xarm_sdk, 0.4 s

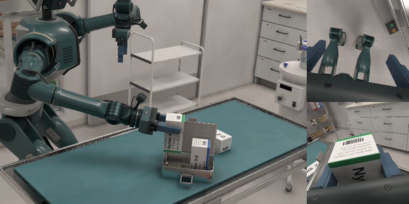R 610 -520 174, 99 0 -13, 0 -100 -2, 59. L 352 -8 245, 0 0 -100, 0 -100 0, 110. Camera 624 -1929 822, -6 92 -37, 99 9 5
right.set_servo_cartesian([610.2, -520.3, 173.8, -171.7, -82.3, -8.3])
right.set_gripper_position(457)
left.set_servo_cartesian([352.4, -8.1, 245.4, 180.0, 0.0, 0.1])
left.set_gripper_position(850)

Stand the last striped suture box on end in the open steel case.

right.set_servo_cartesian([627.8, -517.2, 155.1, -174.8, -82.9, -7.2])
right.set_gripper_position(437)
left.set_servo_cartesian([352.4, -8.2, 245.4, 180.0, 0.0, 0.0])
